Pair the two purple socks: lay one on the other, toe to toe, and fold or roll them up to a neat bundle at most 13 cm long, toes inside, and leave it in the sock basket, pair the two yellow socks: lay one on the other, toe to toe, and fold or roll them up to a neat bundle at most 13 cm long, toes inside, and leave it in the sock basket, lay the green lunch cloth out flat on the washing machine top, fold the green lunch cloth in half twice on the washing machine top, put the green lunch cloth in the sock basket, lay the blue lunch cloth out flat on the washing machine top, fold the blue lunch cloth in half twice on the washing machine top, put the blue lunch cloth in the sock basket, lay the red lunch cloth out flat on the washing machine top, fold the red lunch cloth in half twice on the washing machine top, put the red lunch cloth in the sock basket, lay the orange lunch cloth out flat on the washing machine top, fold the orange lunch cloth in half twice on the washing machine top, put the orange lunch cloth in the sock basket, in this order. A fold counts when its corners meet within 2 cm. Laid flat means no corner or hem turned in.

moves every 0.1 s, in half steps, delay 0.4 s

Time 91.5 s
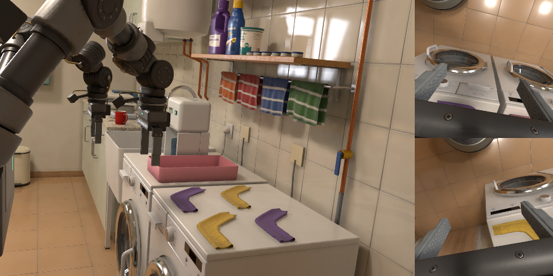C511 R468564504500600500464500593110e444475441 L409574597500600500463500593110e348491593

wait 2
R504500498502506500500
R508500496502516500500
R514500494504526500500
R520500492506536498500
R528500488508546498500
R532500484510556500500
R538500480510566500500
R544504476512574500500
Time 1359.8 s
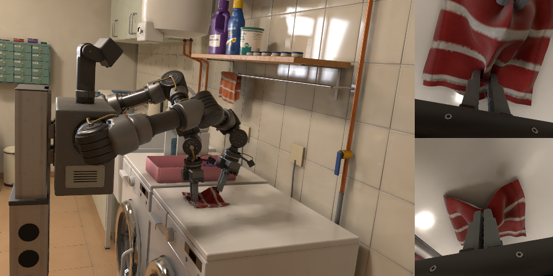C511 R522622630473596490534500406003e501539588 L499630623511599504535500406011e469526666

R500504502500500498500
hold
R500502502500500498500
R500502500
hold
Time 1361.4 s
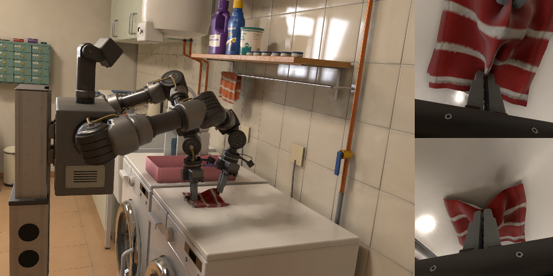C511 R522623631476597492534501406003e503538585 L499630623511599504535500406004e469525666

R502490500502500496500 L498474498
R500488500 L498474498
R498486500502500498500 L498474498502500498500
R498484500502500498500 L496476500
R498480500502500496500 L496474498
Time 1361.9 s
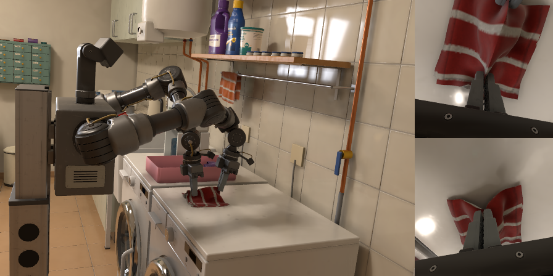C511 R523621631479597492534500406003e503537584 L498624622513599504535500406004e467520666

R498474498 L498472498
R496474498500500498500 L498470498500500498500
R496474498 L496470498
R496474498 L496470498
R496470498 L496468496
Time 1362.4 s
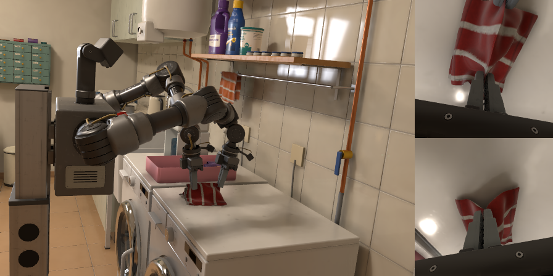C511 R522616631481598494534501406003e503533582 L498617622514599505534500406004e464516666

R496468498e488470494 L496466496
R496464496e486464492 L496462496
R496462494e484462494 L494462494
R496462494 L494462494
R496466494 L496466494
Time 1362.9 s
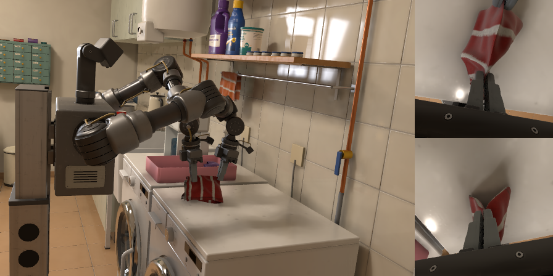C511 R522609630481598494534501406003e501527581 L497609621515599505534500406004e461510666

R498476496 L498474496
R498484496 L498482496
R500492498
L500496500
R500500500500500498500
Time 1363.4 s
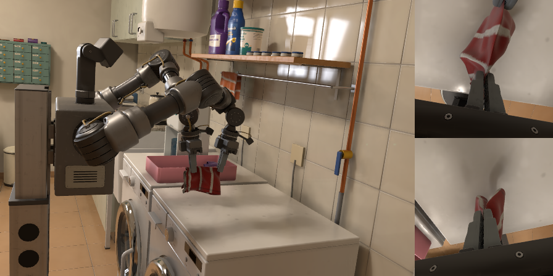C511 R521600629481598494534501406003e498520579 L496601620515599505534500406004e457505666

hold
hold
hold
hold
hold
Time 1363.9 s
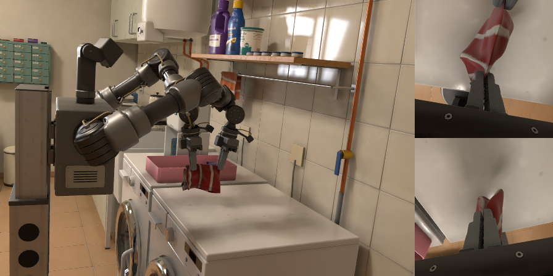C511 R521599629482598494534500406003e498519579 L496599620514599505534500406004e457505666

hold
hold
hold
L498500498
L498500498500500502500
R500498498 L496500496
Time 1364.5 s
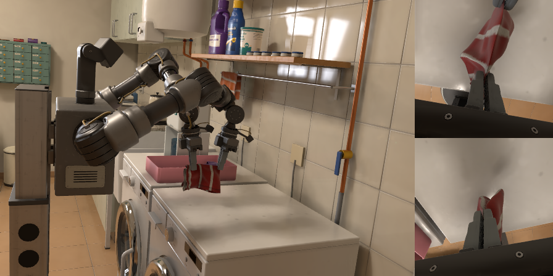C511 R521599629482598494534500406003e498519579 L496599620514599505534500406004e457505666

R500498496 L494500496498500504500
R500496496 L492500494498500506500
R500496496 L494500494498500506500
L494500494498500504500
R502498496 L492500494498500504500
L492500494498500504500
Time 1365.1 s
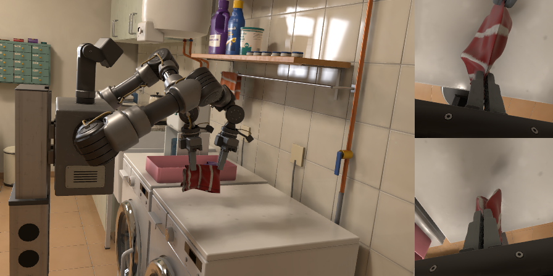C511 R520599628482598494534500406003e498519578 L495599619512599505534500406004e457505666

R500498498 L494500496498500504500
hold
hold
hold
hold
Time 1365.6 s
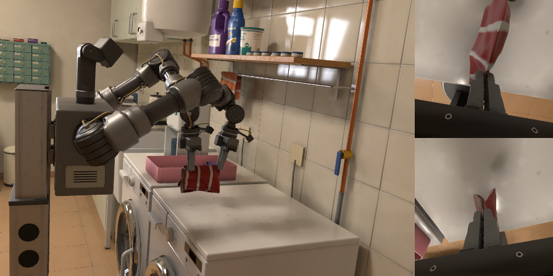C511 R520599627482598494534500406003e499519578 L494600618509600503535500406004e457506666

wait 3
R504500494498500498500 L500500492498500500500
R504500488496500498500 L500500486494500498500
R504502478490500496500 L500502476490500496500
R504502470486498494500 L502502468488500496500
R506504464484498492500 L502504462484500496500e504508508
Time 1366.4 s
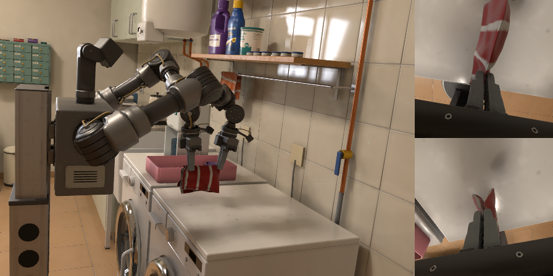C511 R520599627482598493534500406003e499518577 L494600617508600502535499406004e458506666

R506504460482500492500 L502504458482500494500
R506504460482500494500e482486512 L502504460482500494500
R506504464482500494500e478484516 L502504462482502494500
R506506468484500492500 L504504466482502494500
R506508470484500492500 L502508468482500494500
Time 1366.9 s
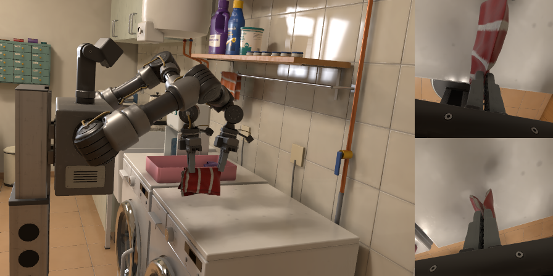C511 R521600619486597482534488407003e497517579 L495600610512599491535488407004e459508668

R506510470482500492500 L502510470482500494500
R506512470480498492500 L502512468482500492500
R504514472482498492500 L502512470482500492500
R504512474482500492500 L502512472480500494500
R504512476484500494500 L502512474482500494500
